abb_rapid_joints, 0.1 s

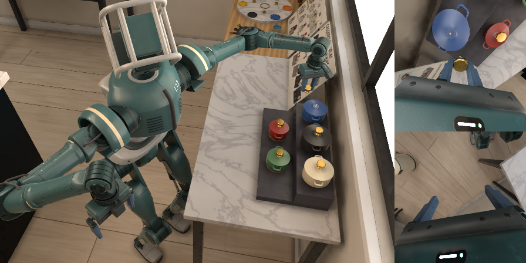R joints 53 92 -20 126 -68 115 -140, 275 -381 324, 0 0 -100, 0 100 0, 110. L joints 73 81 -59 78 84 -103 136, 406 576 228, 0 0 -100, -63 -77 0, 31. Torso joints 404. Base. Camera 737 -598 1216, -41 52 -75, 78 63 1
T_ROB_R: MoveAbsJ [53.4,92.1,-20.2,126.2,-67.9,115.4,-140.0], vmax, fine, tool0;
T_ROB_R: g_MoveTo 110.0;
T_ROB_L: MoveAbsJ [72.5,80.9,-58.7,77.6,84.3,-103.1,135.9], vmax, fine, tool0;
T_ROB_L: g_MoveTo 30.8;
Set_torso [404.5];
Set_base [0.0,0.0,0.0];

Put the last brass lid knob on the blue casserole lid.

T_ROB_L: MoveAbsJ [73.8,76.1,-58.1,73.5,81.5,-104.3,144.3], vmax, fine, tool0;
T_ROB_L: g_MoveTo 0.0;
Set_base [0.0,-0.2,0.0];
